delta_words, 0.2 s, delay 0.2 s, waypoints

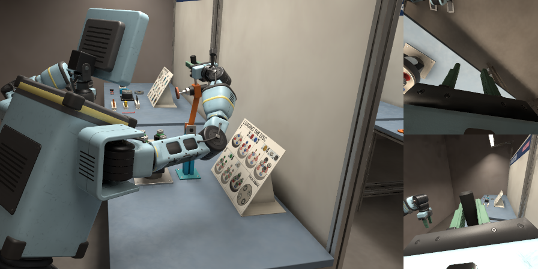R -33 201 1535, -57 -14 81, 82 -15 55, 24. L -509 464 1589, 1 100 0, -66 1 75, 48. Base. Camera 719, 2 32 95, 100 -6 0

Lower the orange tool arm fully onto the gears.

R left 15 near 5 ccw 1 tipright 1 close 6 L up 1 near 1 B500500500
